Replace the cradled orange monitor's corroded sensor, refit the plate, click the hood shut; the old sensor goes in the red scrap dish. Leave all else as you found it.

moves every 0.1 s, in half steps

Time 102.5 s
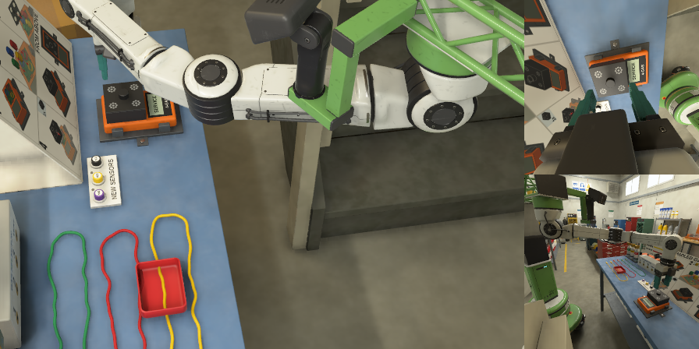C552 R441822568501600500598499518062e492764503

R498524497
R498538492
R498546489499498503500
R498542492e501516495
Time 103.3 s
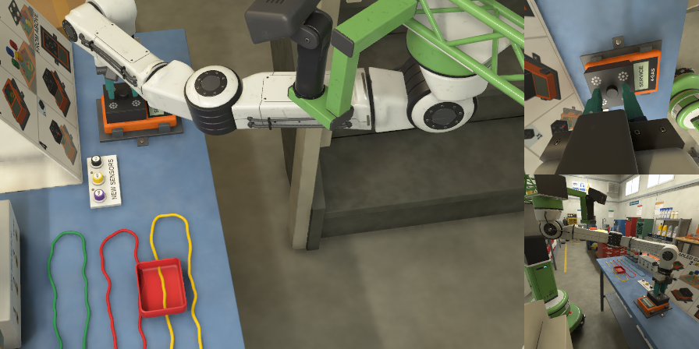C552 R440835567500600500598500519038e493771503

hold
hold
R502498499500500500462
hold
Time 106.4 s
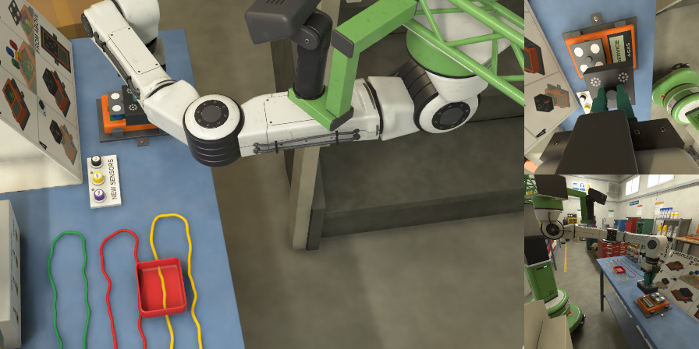C552 R455825554499600500598501519020e494767483

R573498430e521512409
R572500433e526512413
R564512440e527516427
R553530451e525522444
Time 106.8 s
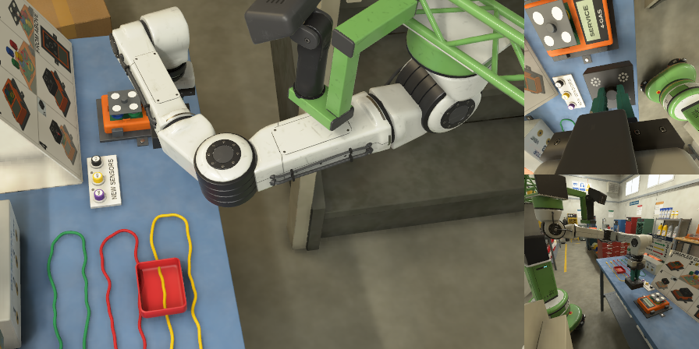C552 R469826540499600500598501519020e499770464

R533556469
R515574487
R507570496
R502554499
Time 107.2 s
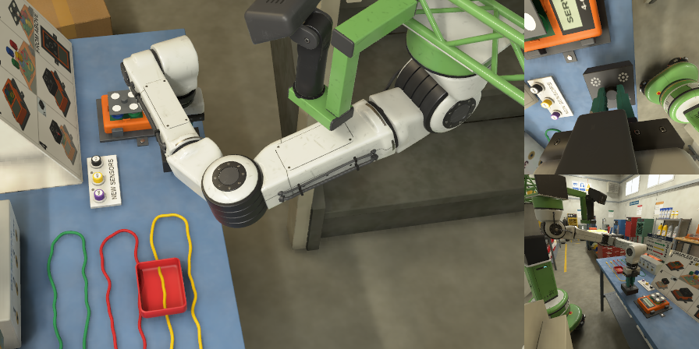C552 R473841537500600500598500519020e503778460

R500536500
R500520500500500500518
R500508500
R500502500
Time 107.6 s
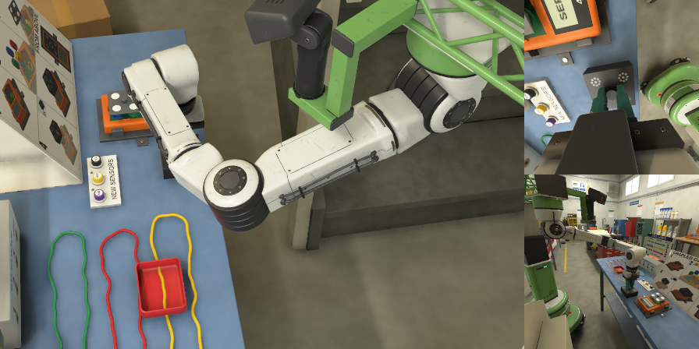C552 R473845537500600500598500519020e503782461

hold
hold
hold
hold
hold
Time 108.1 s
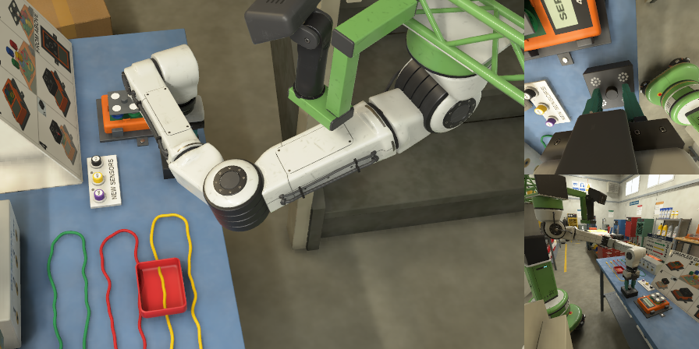C552 R473845537500600500598500519038e503782461

R500482500
R499464503500500500492e493476500
R487450514e485466511
R472444528
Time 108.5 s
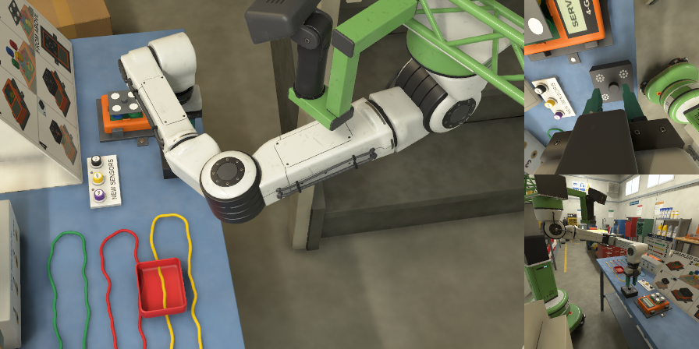C552 R471837539500600500598500519038e502777462

R452460549
R433482564
R422498573
R420500574e476484599
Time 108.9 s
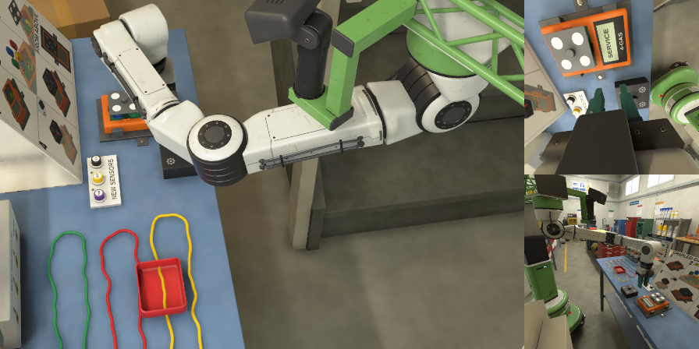C552 R456833553501600500598499519030e496774478

R422500573e480480606
R426500568e490486603
R444500551e495488584
R462500531
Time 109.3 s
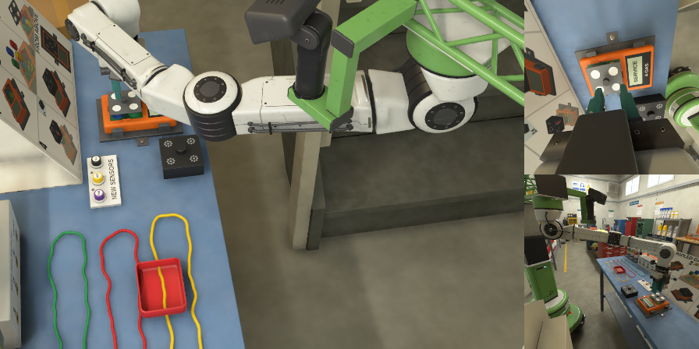C552 R442833565501600500598499519030e493770499

R480500514
R494500506
hold
hold
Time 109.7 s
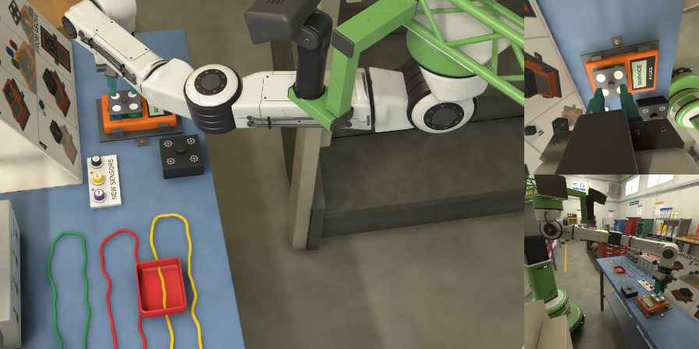C552 R441833567500600500598500519030e493769503

R499508498
R497518499
R498524501
R501522502
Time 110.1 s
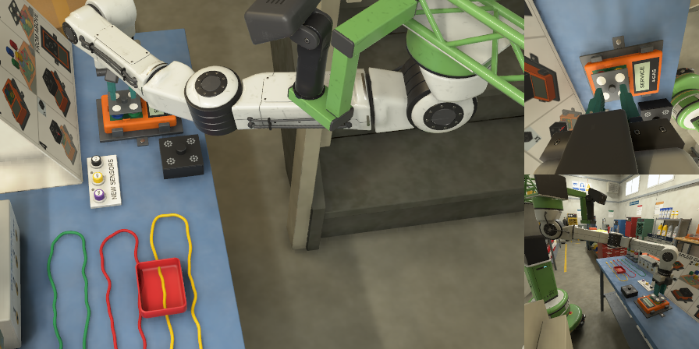C552 R440837567500600500598500519030e493771503

R500520500501500502500
R500516500
R500510500
hold
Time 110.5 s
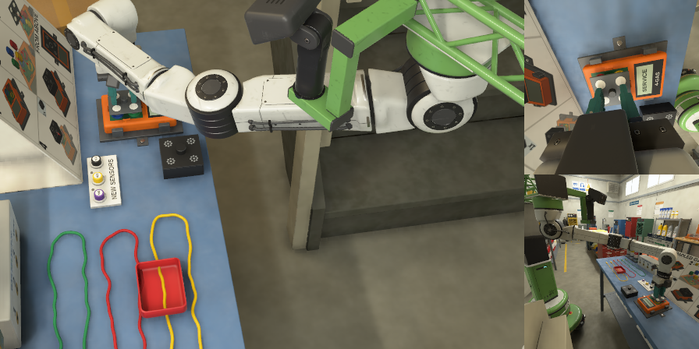C552 R440840567500600500598500519030e493773503

hold
R502498499500500500470
hold
hold
hold
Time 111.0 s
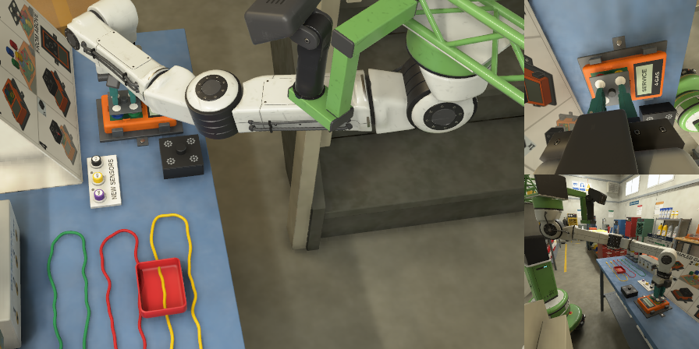C552 R441840567500600500598500519021e493773503

hold
hold
R500498500
R500488500
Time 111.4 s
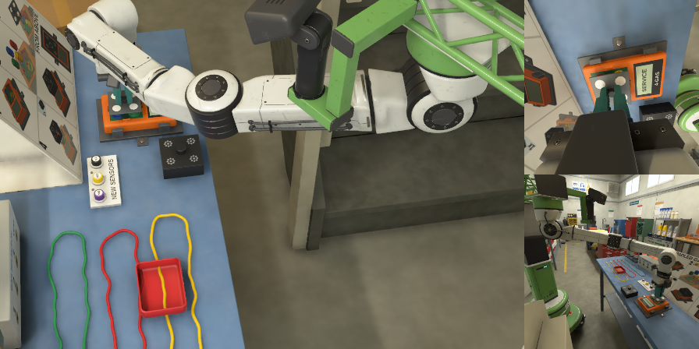C552 R441840567500600500598500519012e493773503

R500478500
R500474500
R500476500
R503484501
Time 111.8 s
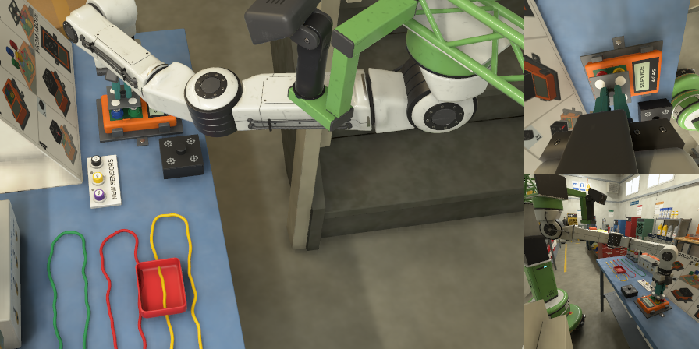C552 R440835567499600500598500519012e493771502

hold
hold
hold
R504500486
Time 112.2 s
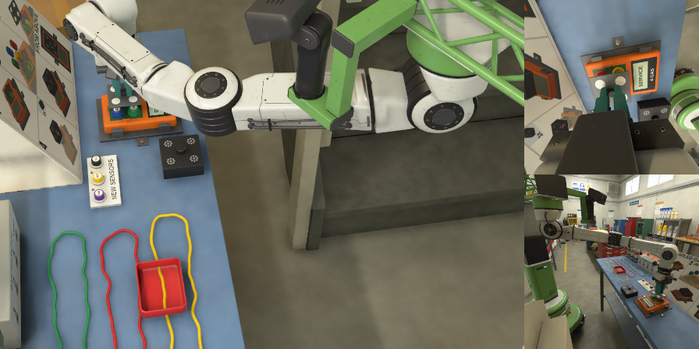C552 R441834567500600500598500519012e493771502

R510500469
R518498443
R525498423e503502413
R529500410
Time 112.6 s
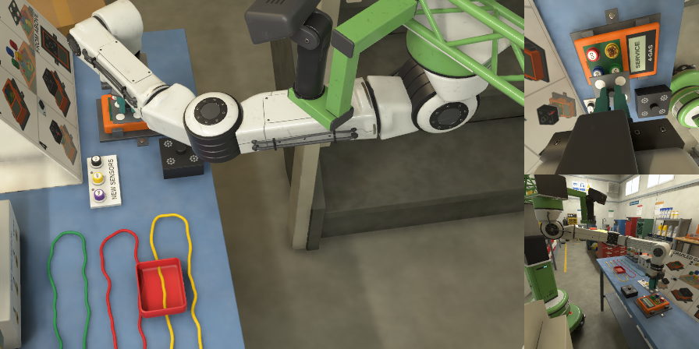C552 R445834553499600500598501519012e493772489

R529502407
R530510416
R524520429
R515542454e516520460
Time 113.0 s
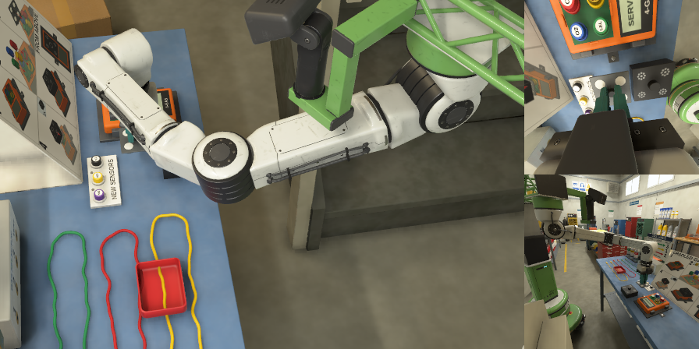C552 R451838536499600501598501519012e498775470

R508562474499500498500e512526484
R504564491
R501552497
R500534500
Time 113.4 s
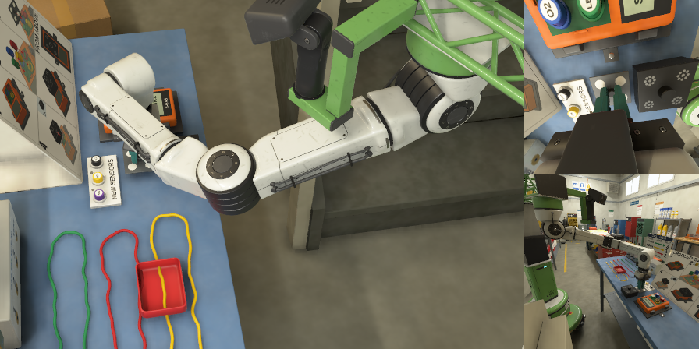C552 R451850535500600500598500519012e500781468

R500522500500500500518
R500510500
hold
hold
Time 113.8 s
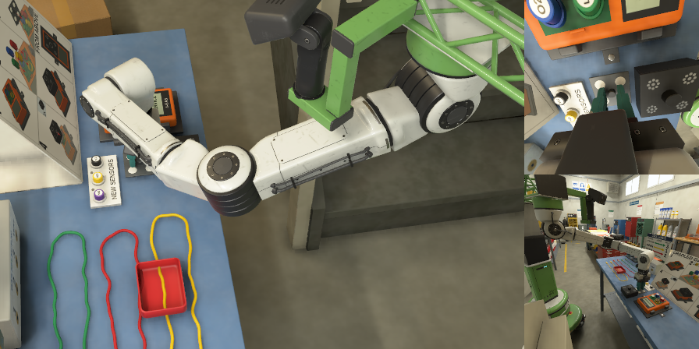C552 R451852535500600500598500519025e501783469

hold
hold
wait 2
R500482500
R500462500
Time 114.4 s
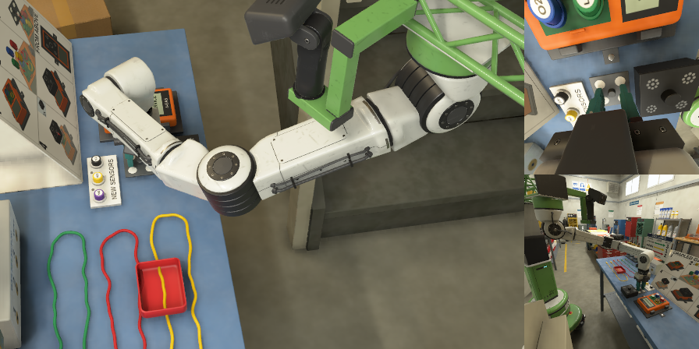C552 R451851535500600500598500519030e500782469

R499434505
R496416514500500500496e486452504
R490422536
R481444559
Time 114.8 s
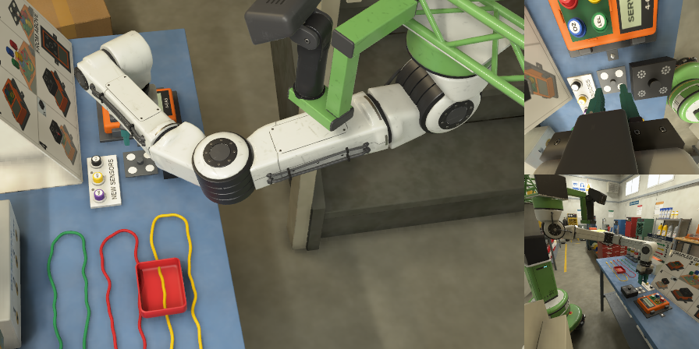C552 R450835538500600500598500519030e498774470

R475470584500500500506
R471488598
R469498603
R470500596e493486608
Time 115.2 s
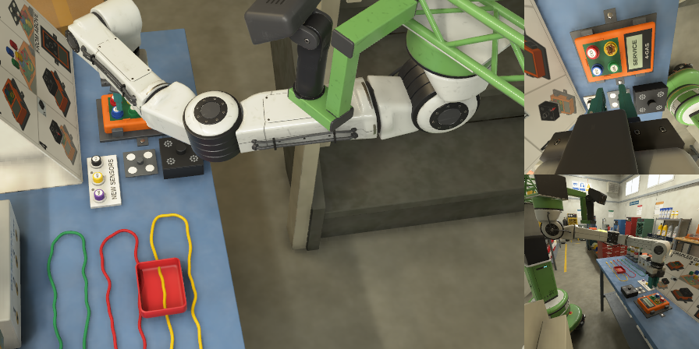C552 R444832558500600500598500519026e493771491

R476500571e498486584
R485500546e501490557
R494500522
R498500508
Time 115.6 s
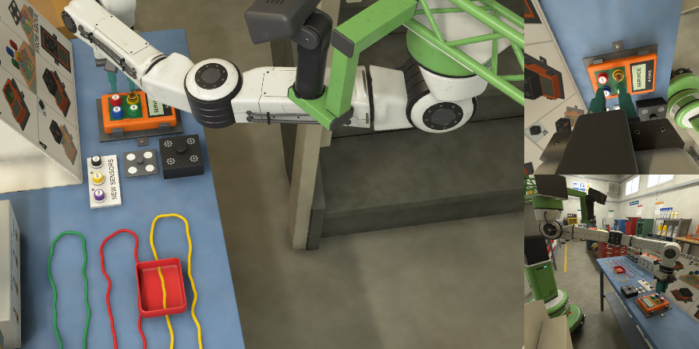C552 R440831569500600500598500519026e493768505

hold
hold
R507512505
R515526510
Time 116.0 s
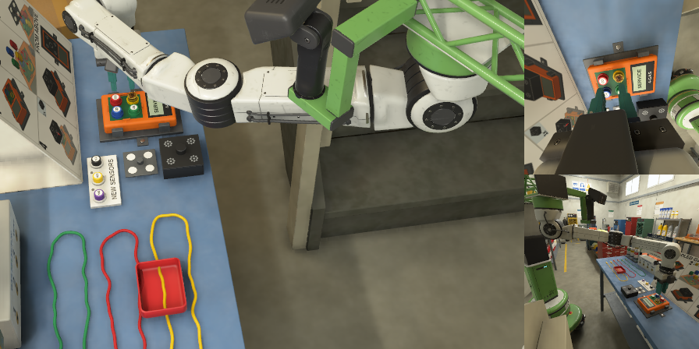C552 R441833570500600500598500519026e493769505

R519536512
R518534511
R511528507
R505522504
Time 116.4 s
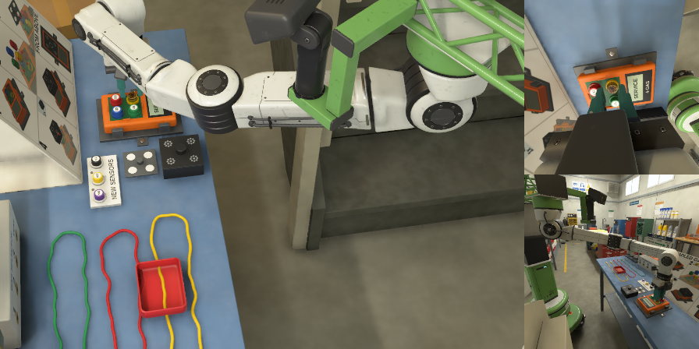C552 R444840572500600500598500519026e494773506

R503518501
R502518499
hold
hold
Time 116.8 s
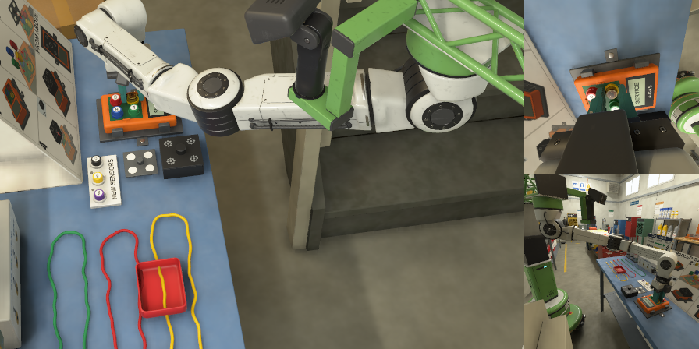C552 R444843572500600500598500519026e494775506

hold
R500500500500500500474
hold
hold
R500498500
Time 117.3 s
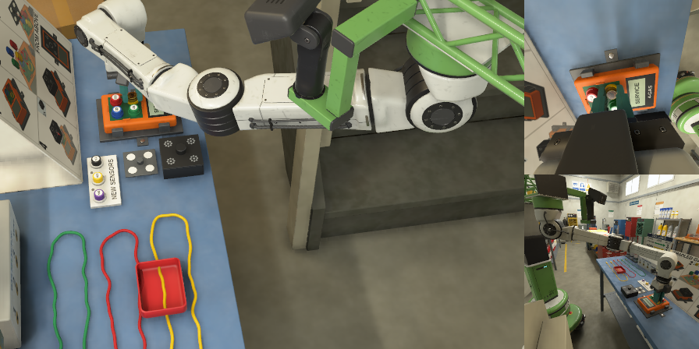C552 R444843572500600500598500519019e494775506

hold
hold
R500492500
R500478500
R500468500
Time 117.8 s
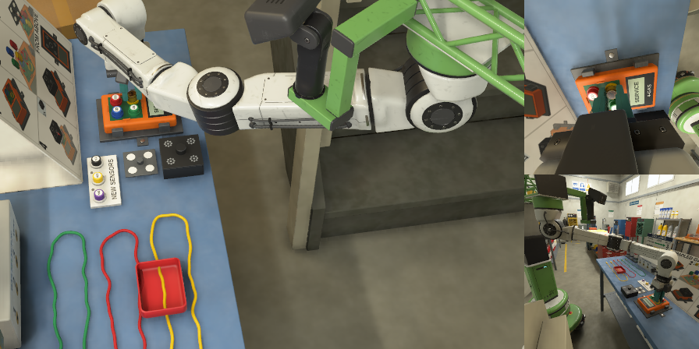C552 R444841572500600500598500519018e494774506

R502466499
R502472499
hold
hold
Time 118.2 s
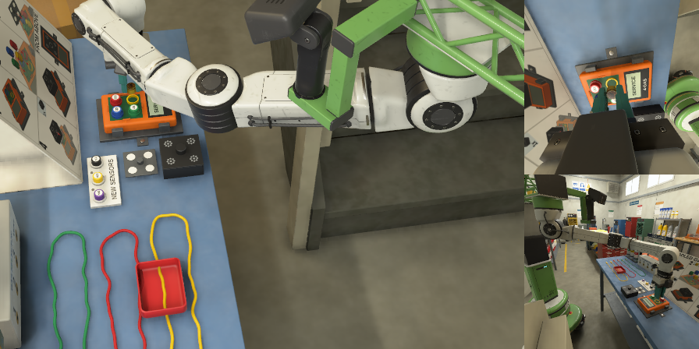C552 R444836572500600500598500519018e493772505

hold
R504500484
R509498463
R514498432e500502419
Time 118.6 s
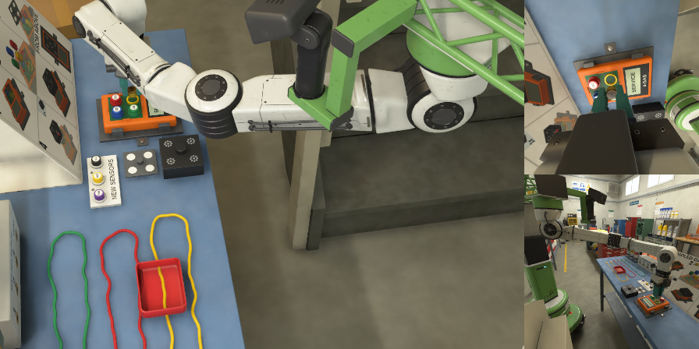C552 R445836568499600500598501519018e493773501

R521500409e502500400
R522500395
R525500391
R525502391
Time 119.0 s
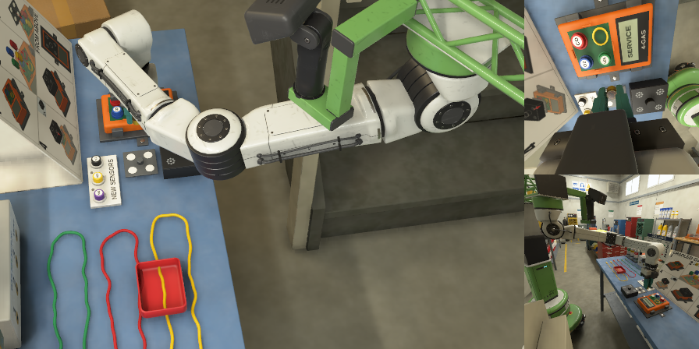C552 R450836547499600500598501519018e496774478

R525502391e532506396
R524502389e537502400
R524502389e542500404
R525502391
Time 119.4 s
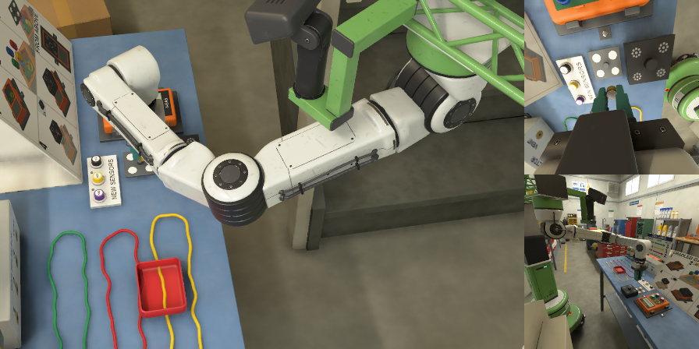C552 R455837523499600500598501519018e504775456

R525500391
R527500390
R527502390e561498421
R527502390e562494427
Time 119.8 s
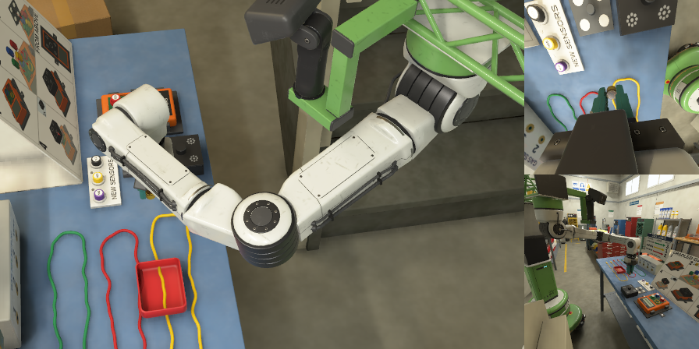C552 R461837500499600500598501519018e516775438

R525502391e565496433
R525502391e568498438
R525502391e566498446
R524502394e566494450
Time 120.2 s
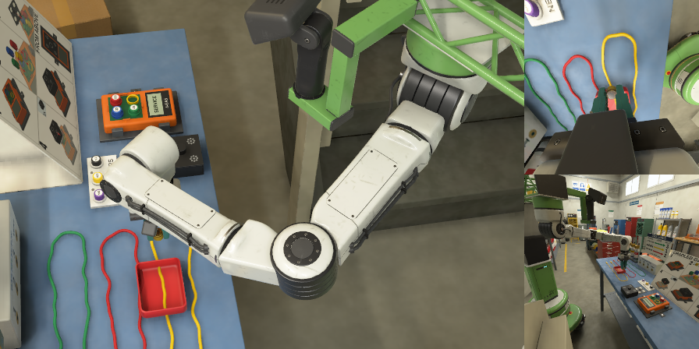C552 R467838476500600500598500519018e531775424

R524502401e561494458
R517502426e548496470
R511500452
R506500478
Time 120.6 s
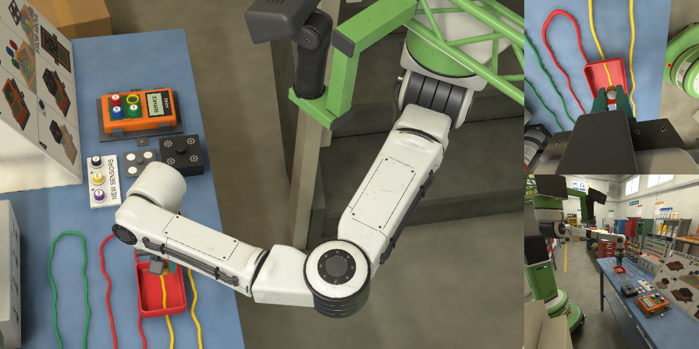C552 R471838460500600500598500519018e542774417

hold
hold
R500498500
hold
hold
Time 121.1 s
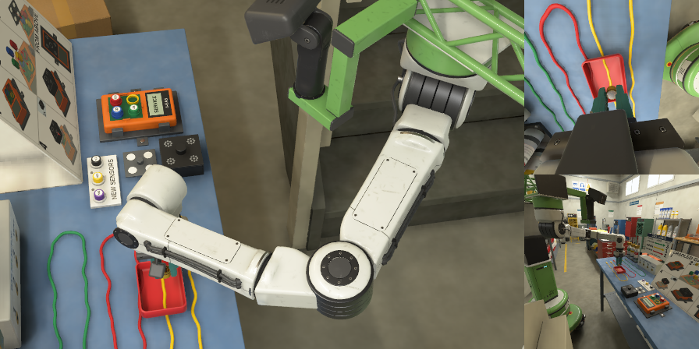C552 R471838459500600500598500519018e542774417

R497516499
R497534499
R496550500
R496556500
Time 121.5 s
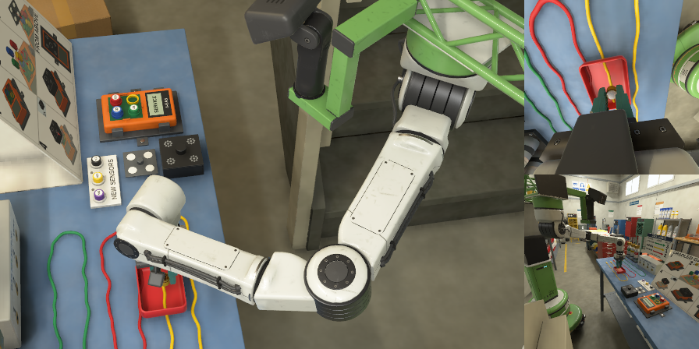C552 R470846458500600500598500519018e542778418

R497544502
R498526501500500500514
R500510500500500500512
hold
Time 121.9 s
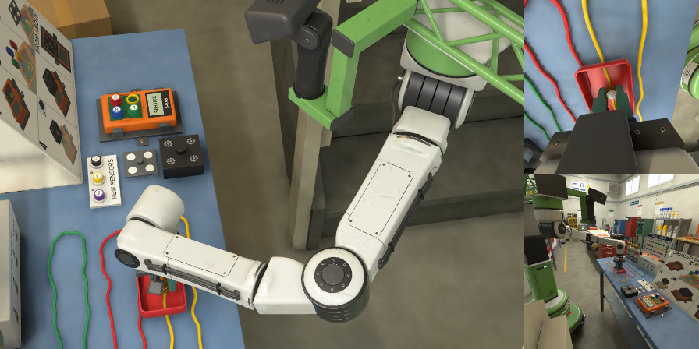C552 R470851459500600500598500519018e542781419

hold
R500500500
hold
hold
hold
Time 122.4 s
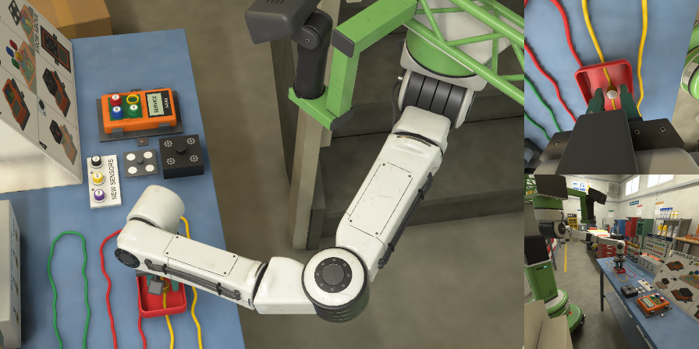C552 R470851459500600500598500519030e542781419

R500484500
R499468503e497480495
R494458513e486472499
R483456531
